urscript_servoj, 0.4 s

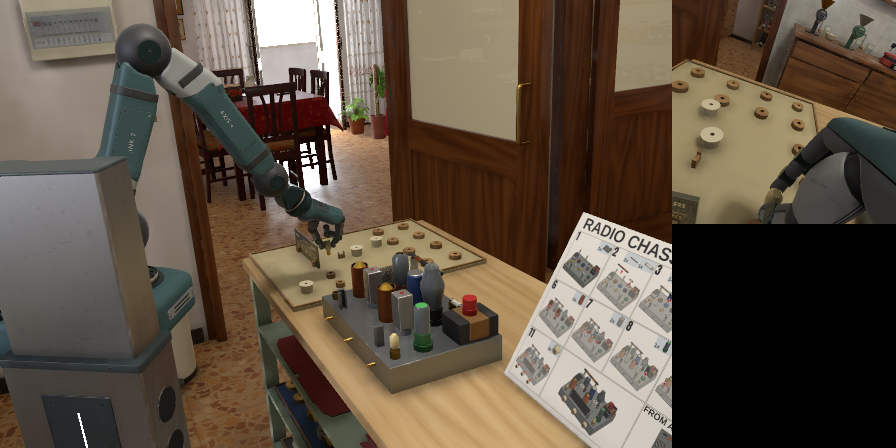R joints 49 12 137 -10 30, 385 -331 916, 32 9 -94, 29 -96 1, 4, tips 15 31 124, 17 56 125, 7 44 63. Torso joints 582. Base. Camera -944 -661 1422, 92 21 -32, 20 -98 -8
servoj([0.8592, 0.2099, 2.3826, -0.1773, 0.5260])
rq_move(244)
set_thumb([0.015, 0.031, 0.124])
set_index([0.017, 0.056, 0.125])
set_middle([0.007, 0.044, 0.063])
set_torso([0.582])
set_base([0.000, 0.000, 0.0000])

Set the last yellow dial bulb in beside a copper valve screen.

servoj([0.9237, 0.0140, 2.3760, 0.0295, 0.5256])
rq_move(255)
set_thumb([0.017, 0.040, 0.121])
set_index([0.018, 0.048, 0.122])
set_middle([0.007, 0.045, 0.062])
set_base([0.000, 0.000, -0.0001])
